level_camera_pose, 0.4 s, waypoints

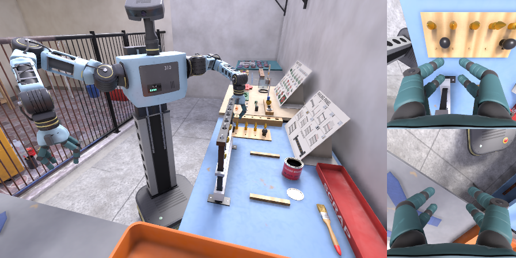R -469 396 532, 0 100 0, 93 0 37, 59, tips 19 -38 131, 19 37 131, -19 37 131, -19 -37 131. L 251 475 1049, 0 100 -1, 96 0 -27, 26, tips 19 21 131, 19 -21 131, -19 -21 131, -19 21 131. Base. Camera 618, -1 47 88, 100 3 0
R383599383500600500593500537059t500500500i500500500m500500500r500500500 L563619512500600499596500473026t500500500i500500500m500500500r500500500 B500500500

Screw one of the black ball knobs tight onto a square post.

L560632522500600500596500474026r500501500
